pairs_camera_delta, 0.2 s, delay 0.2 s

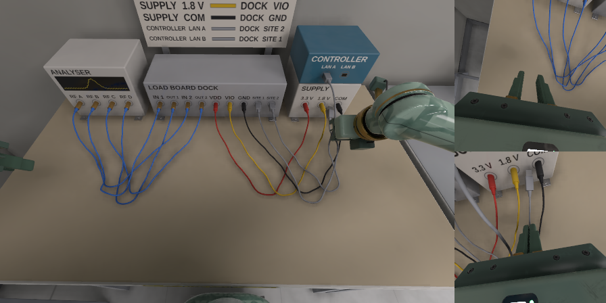R 285 -39 542, 0 12 99, 100 0 0, 1. L -404 26 399, -1 22 97, 100 0 1, 26. Base. Head 0 54. Camera 467, 0 -59 -80

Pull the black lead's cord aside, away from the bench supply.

R: position x=-1 y=-28 z=-42 rotation rx=-0.1 ry=+0.0 rz=+0.0 grip=-1 | L: position x=+0 y=+0 z=+0 | base forward=+0 left=+0 turn_left=+0.0 | head pan=+0.0 tilt=-0.1
